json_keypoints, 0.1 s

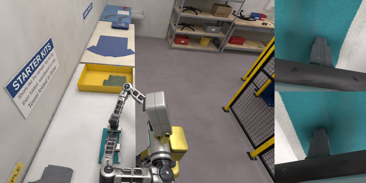R 349 -193 825, -1 -1 -100, 100 0 -1, 0. L 350 -32 825, 0 0 -100, -100 0 0, 0. Base. Camera 295 496 2010, -9 -72 -68, -99 3 11
{"right": {"points": [349.3, -191.9, 945.4, 338.6, -192.7, 825.4, 358.6, -192.8, 825.3]}, "left": {"points": [350.3, -32.3, 945.3, 339.8, -32.0, 825.3, 359.8, -32.0, 825.2]}, "base": [0.0, 0.0, 0.000]}

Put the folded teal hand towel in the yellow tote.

{"right": {"points": [349.0, -192.0, 939.4, 338.5, -192.7, 819.4, 358.5, -192.8, 819.3]}, "left": {"points": [350.2, -32.2, 939.2, 339.8, -32.0, 819.3, 359.8, -32.0, 819.2]}, "base": [0.1, 0.0, 0.000]}
